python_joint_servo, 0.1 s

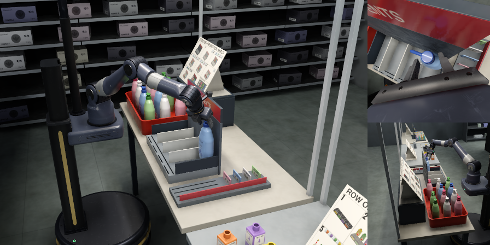R joints 59 63 32 35 90 -98, 489 -478 1039, 46 34 -82, 60 -80 0, 50. Torso joints 530. Base. Camera -111 -1963 1799, 29 86 -43, 95 -32 -1
arm.servo_j([1.038, 1.094, 0.555, 0.606, 1.570, -1.714])
arm.gripper.move(0.050)
torso.move(0.530)
base.move(0.000, 0.000, 0.000)

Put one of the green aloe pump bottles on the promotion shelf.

arm.servo_j([1.063, 1.084, 0.500, 0.605, 1.638, -1.697])
